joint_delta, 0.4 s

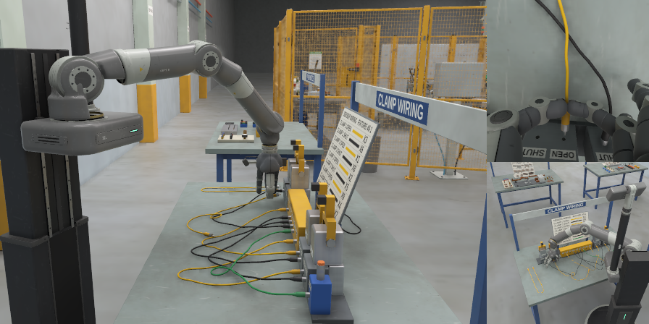R joints -57 76 9 57 -26 55 -62, 391 616 895, 0 1 -100, -42 91 1, 0, tips 0 -13 158, 30 96 176, 0 8 160, -30 95 176. Torso joints 971. Base. Camera 933 -948 1409, -37 90 -22, 92 38 0

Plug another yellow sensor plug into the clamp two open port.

R500507499487497506493501t500512492i500501499m500480487r500502499 B500500500
